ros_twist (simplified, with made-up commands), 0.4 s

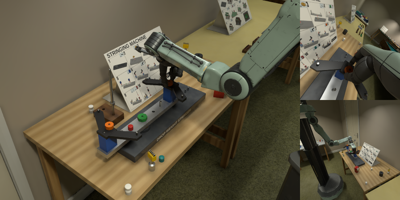R 598 154 184, 0 0 -100, 51 -86 0, 13, tips 19 33 148, 21 76 150, 8 54 76, -14 52 67. Base. Camera -418 601 895, 76 -27 -59, -33 -94 1

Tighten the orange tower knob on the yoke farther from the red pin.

twist: {linear: {x: 0.000, y: 0.000, z: 0.000}, angular: {x: 0.00, y: 0.00, z: -0.09}}
gripper: {position: 0.000}
thumb: {thumb_x: 0.000, thumb_y: 0.000, thumb_z: 0.000}
index: {index_x: 0.000, index_y: 0.000, index_z: 0.000}
middle: {middle_x: 0.000, middle_y: 0.000, middle_z: 0.000}
ring: {ring_x: 0.000, ring_y: 0.000, ring_z: 0.000}
cmd_vel: {linear: {x: 0.000, y: 0.000}, angular: {z: 0.000}}
